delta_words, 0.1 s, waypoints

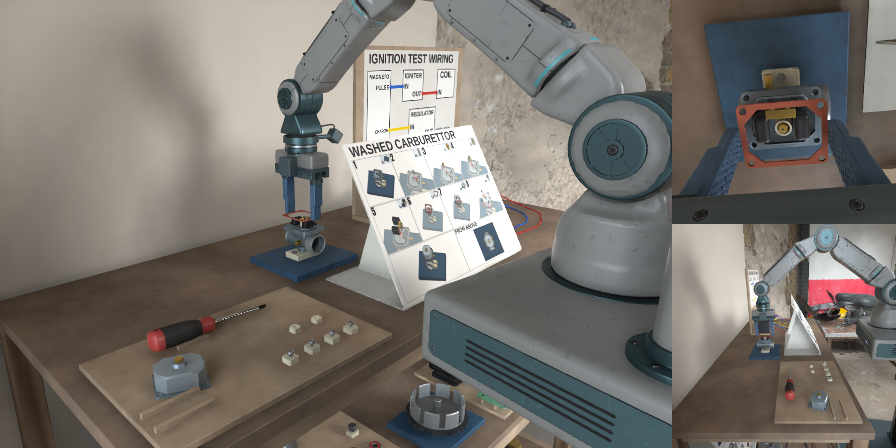R -68 292 1040, 0 100 0, 71 0 -70, 67. Base. Camera 407, 0 30 96, 100 0 0

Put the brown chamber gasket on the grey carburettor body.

R down 6 away 2 close 5 B500500500
